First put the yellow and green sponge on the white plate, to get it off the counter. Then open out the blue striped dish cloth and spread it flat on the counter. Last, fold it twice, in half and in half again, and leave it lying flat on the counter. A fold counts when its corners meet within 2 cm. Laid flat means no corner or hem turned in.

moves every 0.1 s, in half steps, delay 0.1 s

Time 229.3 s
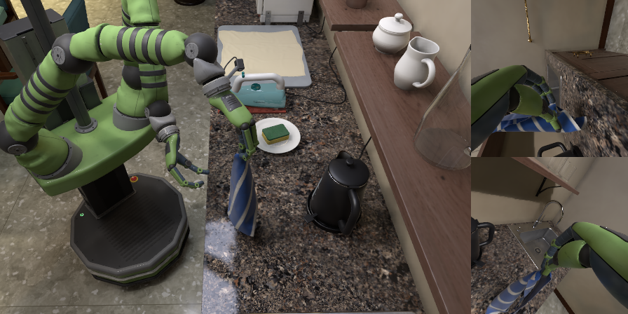C549 R507652389512598483554479418000t515536646i522546643m506549643e396623448 L477709413580553471531505595038t515485647i523433644m506433644e432600507

hold
hold
hold
hold
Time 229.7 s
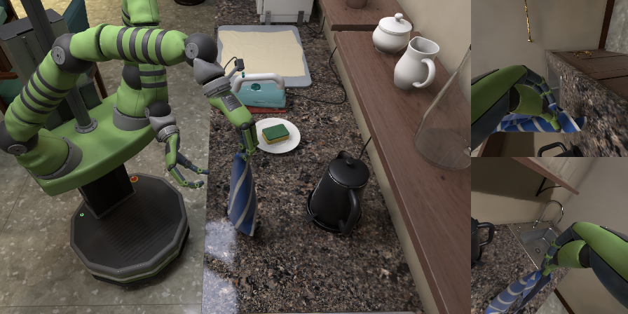C549 R507652389512598483554479418000t515536646i522546643m506549643e396623448 L477709413580553471531505595038t515485647i523433644m506433644e432600507

hold
hold
hold
hold
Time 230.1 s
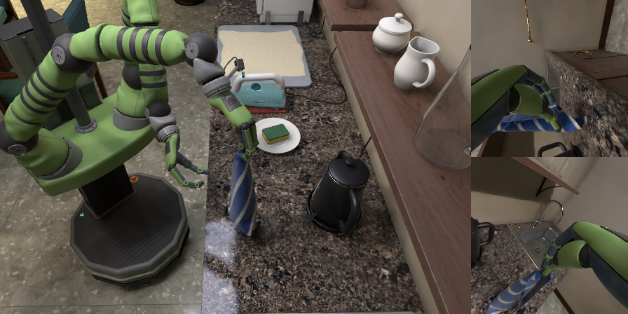C549 R507652389512598483554479418000t515536646i522546643m506549643e396623448 L477709413580553471531505595038t515485647i523433644m506433644e432600507

hold
hold
hold
R498496496498494499500 L503490500502500507500
R499494489498488499500 L510482500503500513500
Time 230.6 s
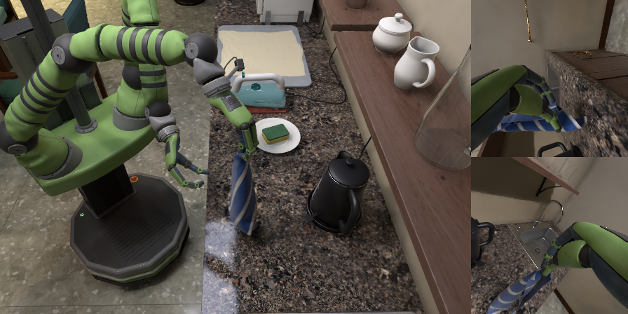C549 R507652389512598483554479418000t515536646i522546643m506549643e396623448 L477709413580553471531505595038t515485647i523433644m506433644e432600507

R500494482497480497500 L517474501505498519500
R499494476498476496500 L519472502506498521500e525498552
R500492474498474496500 L522470502505498522500t500496501i500502500m500501500
R502492473498472496500 L523472503504500524500t500501500i500499500m499500500
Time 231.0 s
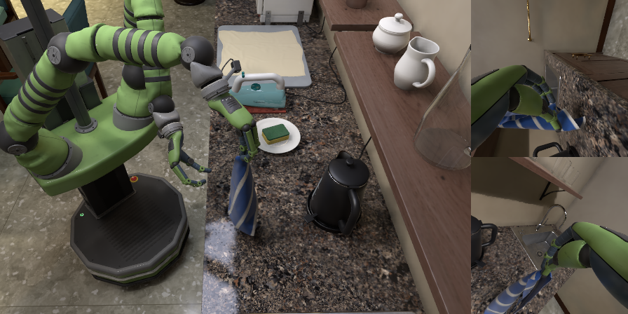C549 R507651386514597483560478423000t515536646i522546643m506549643e394621446 L479707413576560473530505595038t515485647i523433644m506433644e434600512

R502492473497472495500 L526472506505500525500t500497500i500502500m500501500
R503492471497470495500 L528472510505498525500t500502499i500499500e526504547
R503492471497468495500 L528472513506498528500t500497500i500503500m500501500e526504544
R503492468497466495500 L530474514506498528500t500501500i500500501e525506542
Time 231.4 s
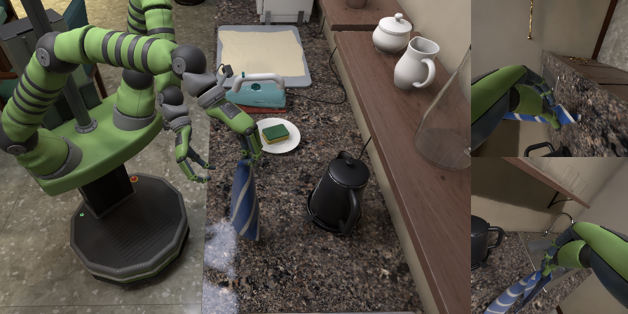C549 R508650382519597483571475434000t515536646i522546643m506549643e390618441 L482703414567570475529506596035t515483647i523434644m506433644e438600520

R503494468497466495500 L533474517506498531500i500501500e520506535
R501494467497464495500 L534476518506498531500t500501500m500501500
R503494468497464495500 L535476521506498531500
R501494467497464495500 L535478524507498532500m501500500
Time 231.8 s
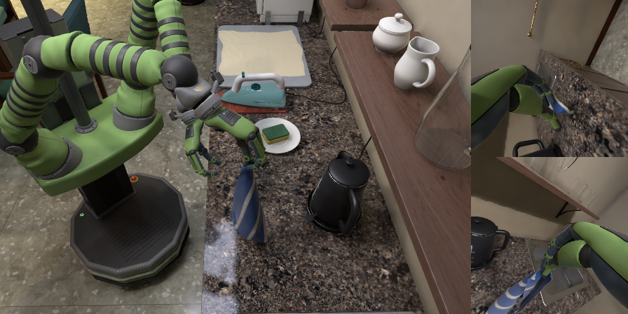C549 R510650377524596486581472449000t515536646i522546643m506549643e387616432 L487700416555580478526508596035t515484647i523435644m506434644e441601527

R501496467498464493500t501513498 L536480525507498532500t500499500m500501500e502500501
R501496467499464492500 L540482527506498534500e498500493
R500498469499464492500 L540482530506498534500e502500488
R501500470500464490500i499493497m499495498 L541482532506498534500t500501500
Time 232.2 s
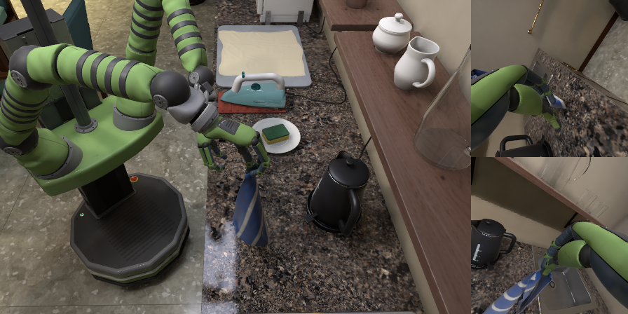C549 R511649372529595489589469466000t515536646i522546643m506549643e383616421 L493698420541590482524508597033t515483647i523435644m506435644e442601528

R500500472499464489500t501514498 L542484534508498535500t500499500i500501500
R500500472500466490500 L545488537508498535500t500501500i500499500
R500500472499468492500 L546490538508498535500t500496501i500502500m500501500
R502502473499468492500i499493497 L548492539508496535500t500499500i500501500
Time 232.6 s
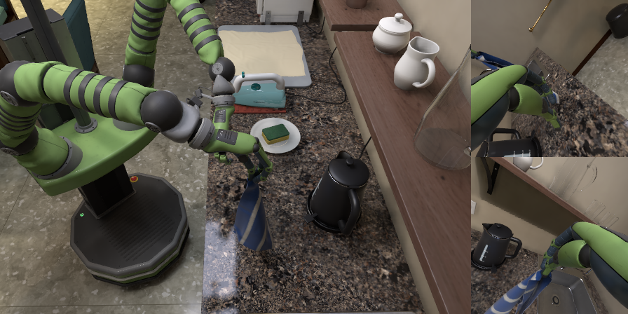C549 R512650368535593495592464484000t515536645i522546642m505548643e381619409 L498696426523596486521509597033t515483647i523435644m506435644e444601526

R503502474499468492500m500495498 L548494539508496535500t500497500i500502500
R501502477499470492500 L545496540507496532500t500501499
R499502476501472493500t501515498i498493497m500494498 L542498543507490524500t500499500i500502500m500501500
R499502479501474493500 L539498547504482514500t500501500i500500501m500500501
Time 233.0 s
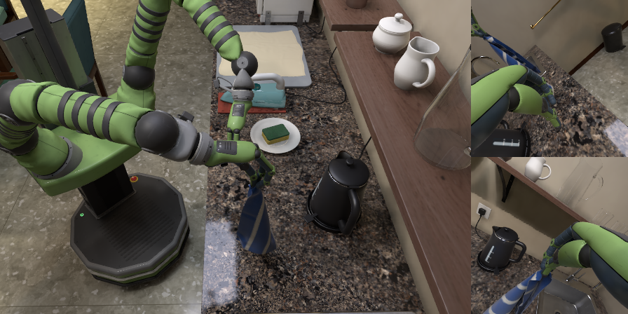C549 R513650364540592500592460500000t515536645i523545642m506548643e382625399 L505695432505599490518509598029t515481647i523437644m506436643e448603522

R500502482501476493500 L535502555505476507500i500499500m500500501
R499504486501478493500 L531504560506472502500i500499500m501500500
R496510502500484497500 L529508565506472499500m500500499
R493518518500492503500i498492497 L525510570506472499500t500499500i500501500m500501500
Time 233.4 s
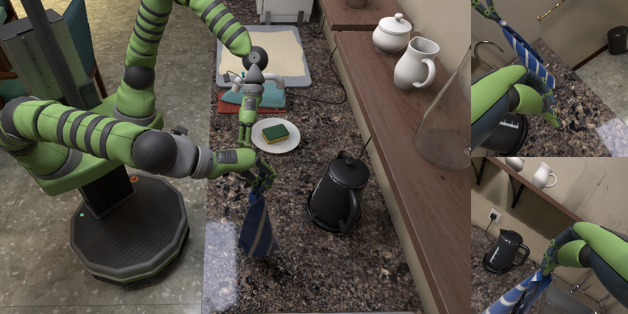C549 R513651361542590506589457513000t515536645i523545643m506548643e384631393 L511696440499600493506507600030t515482647i523437644m506436644e449604523

R491522536499496507500 L523512573506474499500t500497500i500502499m500502499
R489528545498500509500 L520512576504474501500t500499500i500501500m500501500
R488532549498500509500m500494498 L519514578504476501500t500498500i500502500m500501500
R488536552498500509500t501514498i498494497m500492497 L518516579503476500500t500501500i500500501
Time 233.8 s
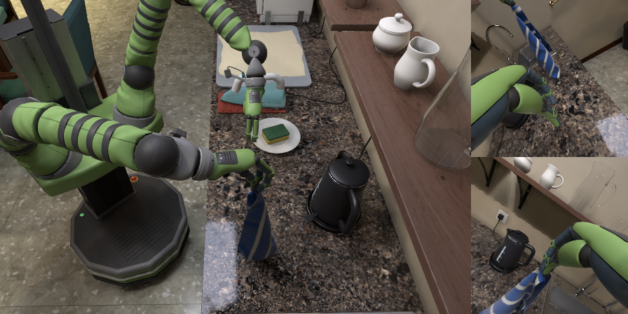C549 R512654365540591507590459516000t515538645i523542642m506548644e383630393 L516698451500600496492504600027t515480647i523438643m506438643e447603530

R485536553498500512500 L518518579504478498500
R483538556498500512500t502514498i498492497m500493497 L516520575504478498500t499500500i500501500
R481540557498500512500 L515520572506478499500i500500499
R481544557498500512500i498492497 L514520571504480501500t500499500
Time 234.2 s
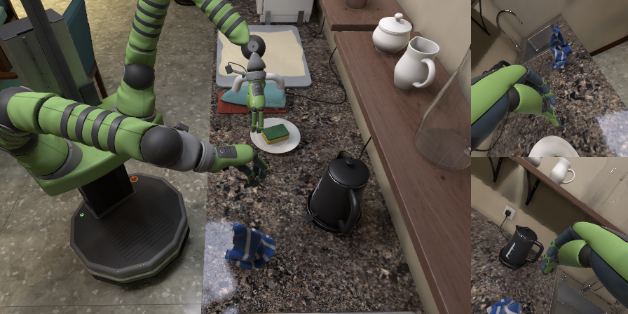C549 R511660373535593506592464517000t514540645i523543642m506546644e380625396 L519701464500600497479503598027t515480647i523438644m506438644e445603537

R483546558498500512500t501498500i500502501m500499500 L512520570503480500500i500499500
R486548558498500512500t501497500i500503501 L511518566503482500500
R486550558497500510500e499482530 L507512548
R486550558497500510500t501504500i499498499m500497499e500484531
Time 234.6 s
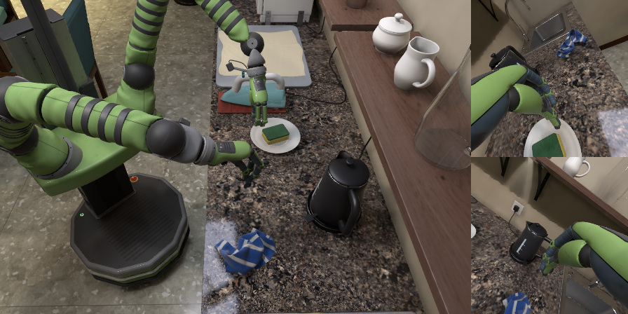C549 R508668382529596505594471517000t515539645i523544644m506546644e378621400 L521704475500600499468501595027t515480647i523438644m506438644e444603543

R484552557497500510500t501506499i499496498e501484530
R485554555498500512500e502488525
R485556555500500510500t500504500i499497499e504490524
R485554555500500510500t500499500i500500501m500499499
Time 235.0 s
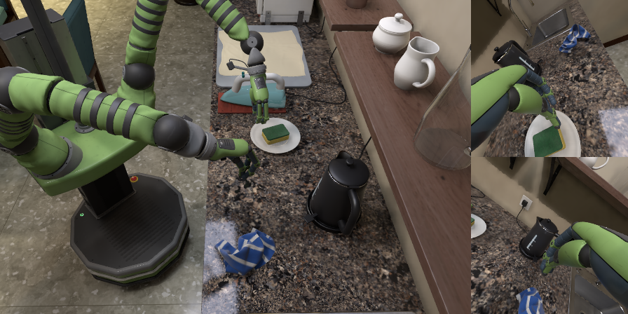C549 R506676391524597504596476517000t515540645i523544643m506545644e377618405 L522705478500600500466500594027t515480647i523438644m506438644e444603544

R485554555499502507500i500499500
R487550554499502507500t501505500i499497499m500497499
R488548549498504506500i499497498
R487544544498502506500
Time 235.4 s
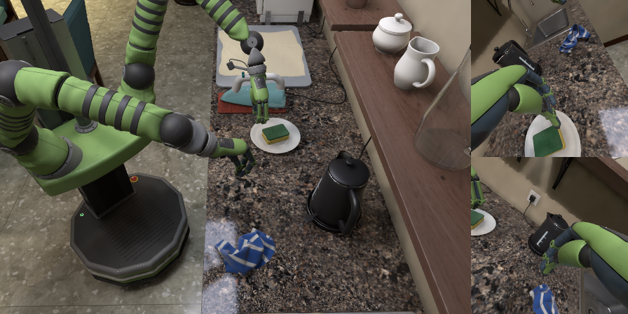C549 R504685400519598503597481517000t515538645i523544644m506545644e378617409 L522705478500600500466500594027t515480647i523438644m506438644e444603544

R487542544499502504500t501506499i499497498m500497498
R486540543499502504500t501508499i499496498
R487538541499504504500
R488534537499504504500t500504500i499498499m500498499
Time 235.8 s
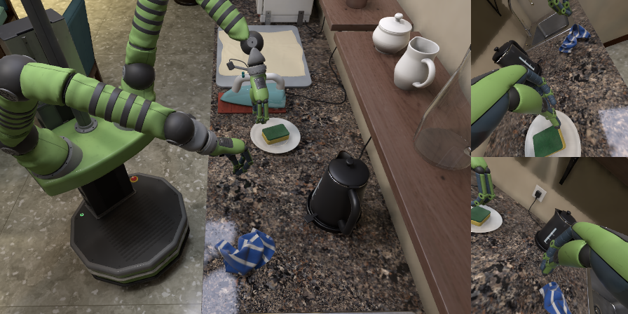C549 R502693407516599503597484516000t515539645i523544643m506545644e379616412 L522705478500600500466500594027t515480647i523438644m506438644e444603544

R491522526i499498499
R493512512m500497499
Rt501509499i499495498m500496498
hold
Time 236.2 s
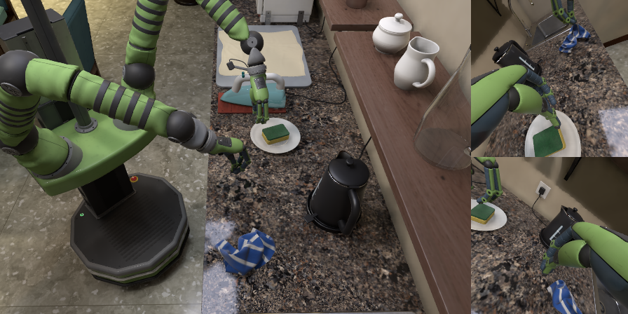C549 R501697411514599502598486514000t515539645i523544643m506545644e379615415 L522705478500600500466500594027t515480647i523438644m506438644e444603544

Rt501508499
Rt501505500i499498499m499497499 L497498500
Rt500504500
Rt501505500
R497498500t501509499i499495498m500496498
Rt501511498i498494497m500496497
Rt501510498
Rt501505499i499497498m500497498
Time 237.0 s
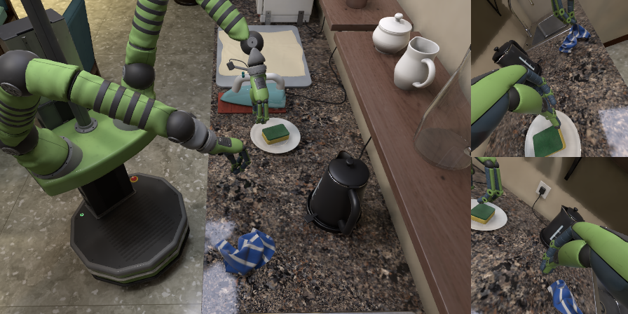C549 R501697411514599502598486514000t514540645i522543643m506545644e379615415 L522705478500600500466500594027t515480647i523438644m506438644e444603544

Rt501502500i500499499m500498499
Rt501501500i500499500
Rt501503500i499498499
Rt501505500i499496499m500497499
hold
Rt501506499i499496498
hold
Rt500505499i499497498
Rt500501500i500499500m500499499
Rt500499500i500501500
Rt501500500i500499500
Rt500504500i499497499m500498499
Rt500506500m500497499
Rt500504500m500498499
Rt501505499i499497498
Rt501507499i499496498m500497498
Rt501506499
Rt500501500i499499499m500499499
Ri499499500
Rt500502500i499499499m500498499
Rt501506499i499496498m500497499
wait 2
Rt500499500i500499500m500499499
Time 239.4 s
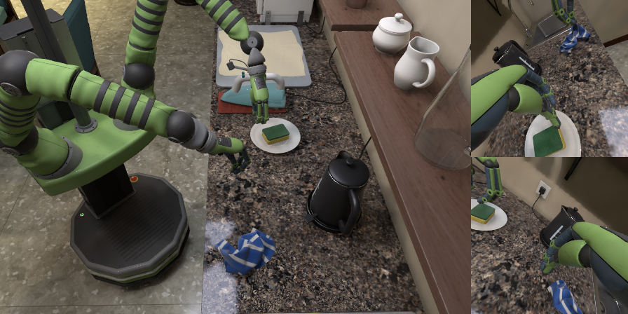C549 R501697411514599502598486514000t515539645i524545644m506546644e379615415 L522705478500600500466500594027t515480647i523438644m506438644e444603544

Rt500498500i500500501
Rt500499500i500499500
Rt500503500i499497498m500498499
Ri499497498
Rt500505499m500497499
Rt500507499i499496498
Rt500505500i499497499
Rt500499500i499500500m500499500
Rt500500501i499499500
Rt500505499i499496498m500497498
Rt501508499i499495497
Rt501511499i498494497m500496498
Rt500503500i499498499m500498499
Rt500503500
Rt500507499i499495498m499496498
Rt501509499
Rt501508499
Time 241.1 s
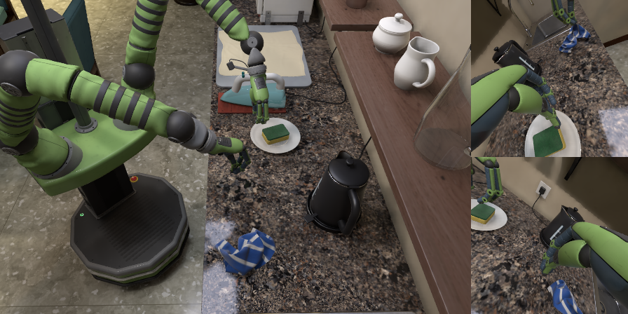C549 R501697411514599502598486514000t515539645i523544644m506545644e379615415 L522705478500600500466500594027t515480647i523438644m506438644e444603544

Rt501504500i499497499m500498499
Rt500503500i499498499
Ri499497499
Rt501507499i498495498m500497498
Rt501508499
Rt501507499
Rt501505499i499497498m500497499
hold
Rt500503500i500498499m500498499
Rt500500501i500499499m500499499
Rt500501500
Rt501508499i498495498m500497499
Rt501515497i497491496m500494497
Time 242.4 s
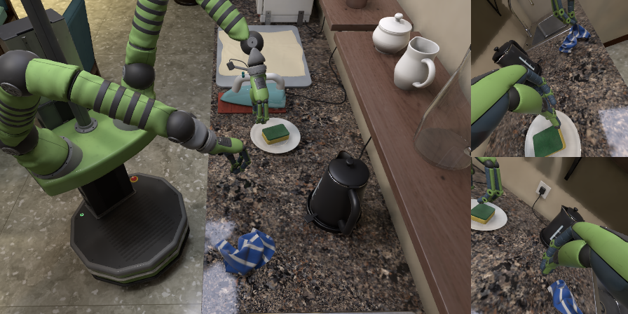C549 R501697411514599502598486514000t515539645i523545644m506545644e379615415 L522705478500600500466500594027t515480647i523438644m506438644e444603544

Rt501509499i498494498m500496498
Rt500501500i500498499m500498499
Rt500498500i501500500m500499500
Rt500501500i500498499m500498499
Rt500504500i499497499
hold
Rt500505500
Rt500506499i498496498m500497499
Rt501507499
hold
Rt500503500i500498499m500498499
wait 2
Rt500505499i499496498
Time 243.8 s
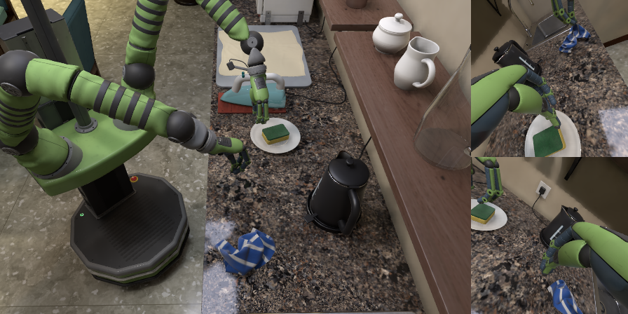C549 R501697411514599502598486514000t515539645i524544644m506545644e379615415 L522705478500600500466500594027t515480647i523438644m506438644e444603544

Rt501506499m500497498
Rt500505500m500498499
Rt500499500i499500500m500499499
Rt500501500i499499499
Rt500507499i498496498m500497498
Rt501509499
Rt501508499
Rt500505500i499496499m500498499
Rt500503500i499497499
hold
Rt501507499i499495497m500497498
Rt501508499
hold
Rt500505500i499497499m500497499
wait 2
Rt501508499i498495497
Rt501509499i498494497m499496498
hold
Rm500496498
Rt501508499
hold
Ri499495498
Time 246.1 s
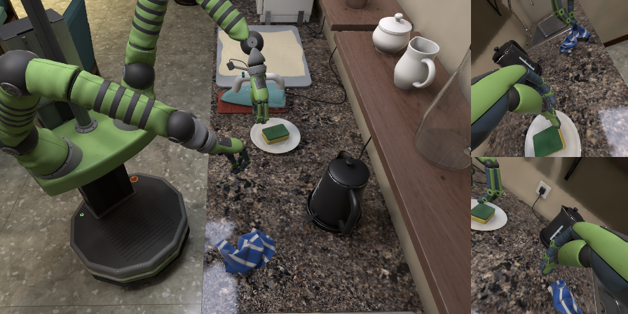C549 R501697411514599502598486514000t515539645i524544644m506545644e379615415 L522705478500600500466500594027t515480647i523438644m506438644e444603544

Rt500507499m500497498
Rt500506499i499496498
Rt500504500m500498499
Rt500504500i499497499
hold
Rt500508499i498495498m499496498
hold
Rm500497498
Rt501506500i499496498
hold
Rt501507499
Rt501511498i498493496m499495498
hold
Rt500505500i499496499m500497499
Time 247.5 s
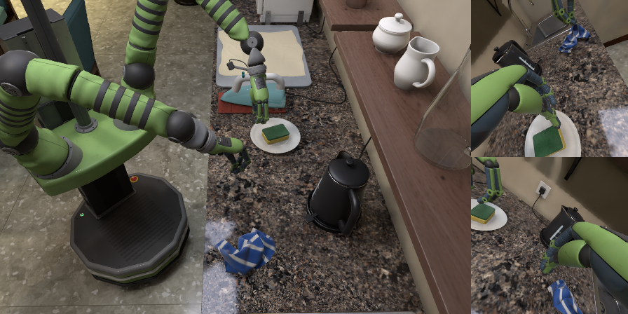C549 R501697411514599502598486514000t515540645i523544644m506545644e379615415 L522705478500600500466500594027t515480647i523438644m506438644e444603544

Rt500501500i499499499m500499499
Ri499498499
Rt501507499i498495497m500497498
Rt501511499i498493497m500496498
Rt501509499i498494497
Rt500506499i499495498m500497498
Ri499496498
Rm500497499
Rt500503500i499497499m500498499
Rt500502500i499498499
Rm500498499
Rt500506499i499496498m500497499
Rt501507499i498495498
Rt500506500i499496499
Rt500501500i499499499m500499499
hold
Rt501507500i499496498m500497499
Rt501510499i498493497m500496498
R495498496500498500500t501508499i498494498 L494496495500502500500
R493500489501492498500t500509499 L491494485500510500500
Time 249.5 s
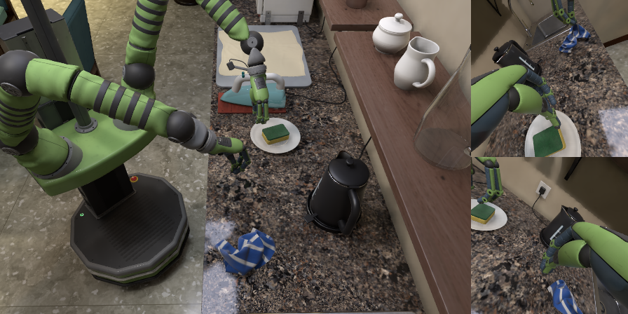C549 R501697411514599502598486514000t515540646i523545644m506545644e379615415 L522705478500600500466500594027t515480647i523438644m506438644e444603544

R491502482503488497500t500508499m500497498 L488490477503516500500t500501500m500499500
R489502475502484494500t500502500i499498498m500500499 L486490470503522500500
R487502471504484493500t500496500i500503499m500503499 L484490466504524498500
R484504472504482493500t500492501i500505500m500505500 L482490465503526500500
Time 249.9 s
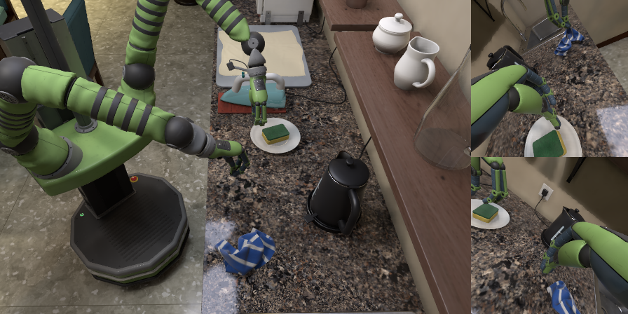C549 R500698409515599504597484520000t515539645i523545644m506546644e378616411 L521704475500600501474499596028t515480647i523438644m506438644e445603542

R484506469504482493500t500493500m500503500 L482490462503528500500t500501500i500499500
R483510468504480493500t500494500i500503500m500503500 L481490461503528500500
R482512465504478493500t500497500i500503500m500502500 L482490462504530498500m500499500
R482514462504476493500m500502500 L481492461504530498500
